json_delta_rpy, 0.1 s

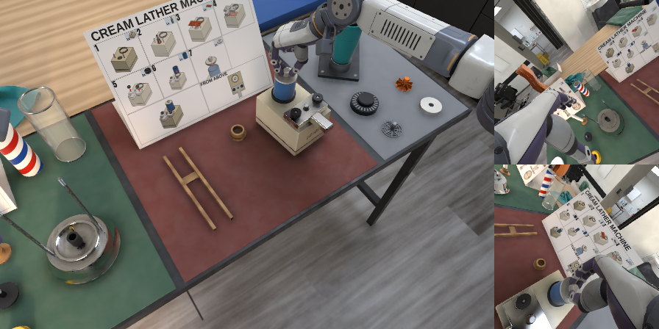R 725 -347 185, 3 -3 -100, 83 56 1, 9, tips 16 34 124, 24 58 125, 6 59 125, -10 43 56, -22 41 51. L 564 233 409, 0 0 -100, -100 0 0, 96, tips 15 12 123, 21 -106 124, 4 -106 125, -13 -107 122, -28 -104 102. Camera 227 82 794, 45 -29 -84, -54 -84 0

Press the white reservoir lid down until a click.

{"right": {"position": {"x": 0.0, "y": 0.0, "z": 2.0}, "grip": 0.00}}
